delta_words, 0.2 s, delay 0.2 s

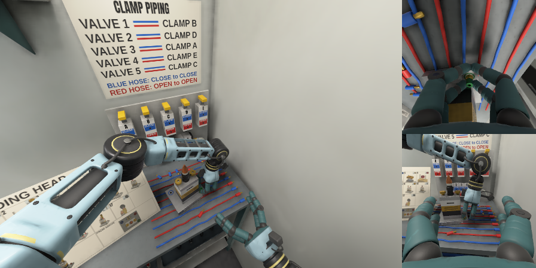R 112 464 205, -51 -7 86, 86 0 51, 112, tips 19 -66 131, 19 66 131, -19 66 131, -19 -66 131. L 15 589 350, -21 97 -11, 46 -1 -89, 0, tips 19 10 129, 19 -5 128, -19 -10 130, -19 12 130. Base. Camera 1475, 0 62 78, 100 0 0

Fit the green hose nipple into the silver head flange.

R right 0 tipaway 0t500500500i500500500m500500500r500500500 L up 1 tipaway 0 open 3t500503501i500495501m500501499r500498499 B500500500
